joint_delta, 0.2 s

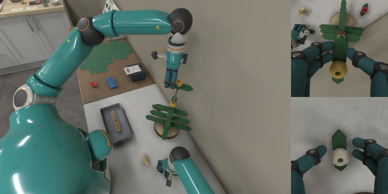R joints 88 63 -95 117 87 -66 -57, 379 -182 868, -2 3 -100, -63 77 3, 44, tips 0 -31 145, 12 30 147, -12 31 146. L joints 128 38 -93 61 -53 96 90, 504 44 1221, 1 -7 -100, 75 66 -4, 20, tips 0 19 145, 12 -17 146, -12 -18 146. Torso joints 487. Base. Camera 181 -255 1646, 35 52 -78, 85 -53 2

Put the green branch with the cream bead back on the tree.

R491495497496489506503496t500500501i500501500m500499500 L497502500508499494503485t500479491i500517493m500516494 B500500500
